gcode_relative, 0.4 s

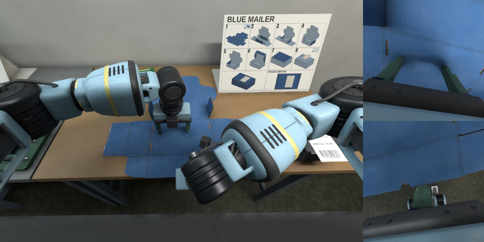R 319 -44 849, 25 1 -97, 2 -100 0, 0. L 491 25 865, 1 0 -100, 2 -100 0, 89. Base. Head -1 52. Camera 180 -1 1319, 61 -1 -79, -1 -100 0

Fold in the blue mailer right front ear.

T1 G91 G1 X7.8 Y0.7 Z26.2 A6.6 B0.5 C0.3 S0.0
T2 G91 G1 X0.0 Y0.0 Z0.0 A0.0 B0.0 C0.0 S89.5
